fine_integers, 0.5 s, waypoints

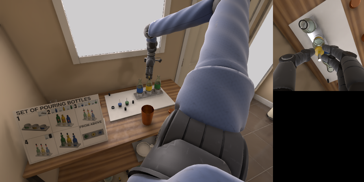R 494 -892 203, 0 1 -100, -35 94 1, 16, tips 0 -21 176, 15 19 177, -15 17 177. Base. Head -57 36. Camera 101 -84 703, 44 -67 -59, -84 -54 0
49357,-89181,20320,5527,-30901,-127,1644,0,-2092,17586,1517,1910,17700,-1517,1693,17708,0,0,0,-9947,6297

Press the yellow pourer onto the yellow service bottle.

49383,-89132,20712,5528,-30914,-133,183,0,-589,16987,1517,723,17316,-1517,577,17296,0,-3,-3,-9919,6288
